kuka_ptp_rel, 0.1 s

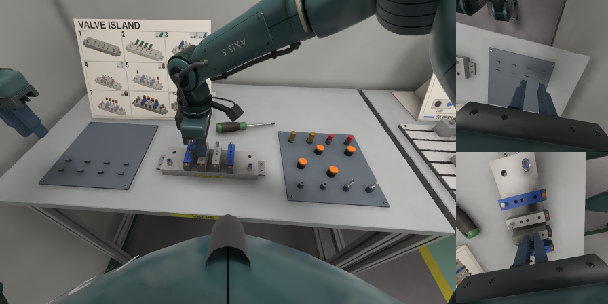R joints 120 -9 -130 80 -45 58 158, 444 66 64, -1 0 -100, -100 7 1, 9. L joints 104 76 -91 102 -84 101 -158, 415 411 155, 0 0 -100, 7 100 0, 24. Torso joints 358. Base. Head 0 48. Camera 108 1 429, 67 0 -74, 0 -100 0

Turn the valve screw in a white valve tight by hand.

R: PTP_REL {A1 -1.33, A2 0.85, A3 1.84, A4 -0.16, A5 -2.50, A6 1.34, A7 -10.85}
R: GRIP(22.7)
L: PTP_REL {A1 -0.01, A2 0.04, A3 0.00, A4 -0.01, A5 0.00, A6 -0.02, A7 -0.05}
